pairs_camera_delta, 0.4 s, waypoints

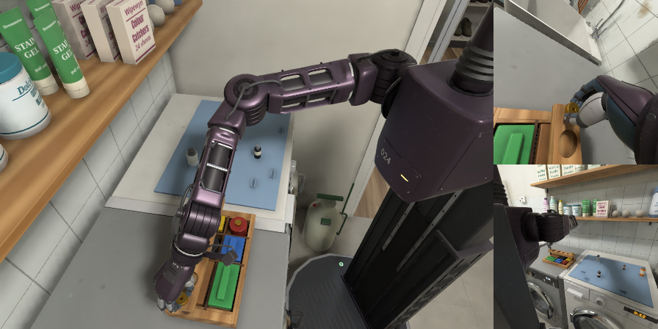R -135 279 626, 1 67 74, -64 57 -51, 18, tips 14 23 105, 16 54 105, 3 53 105, -8 34 56, -18 33 50. Base. Camera 1603, -1 -69 -72

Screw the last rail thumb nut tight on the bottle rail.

position x=+0 y=+1 z=+2 rotation rx=-0.1 ry=+2.7 rz=+2.7 grip=-15 thumb thumb_x=+1 thumb_y=+14 thumb_z=-4 index index_x=+0 index_y=-9 index_z=-3 middle middle_x=+1 middle_y=-5 middle_z=-2 ring ring_x=+0 ring_y=+0 ring_z=+0 little little_x=+0 little_y=+0 little_z=-1 | base forward=+0 left=+0 turn_left=+0.0
